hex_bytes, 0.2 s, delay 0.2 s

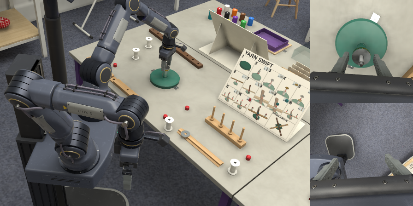R -14 845 668, 0 100 0, -8 0 -100, 110. L 142 1166 1639, 0 100 0, -49 0 -87, 57. Base. Camera 1260, 5 66 75, 100 -7 0

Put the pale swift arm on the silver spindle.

8077FC8008008008000007F58187178008008007BB800800800
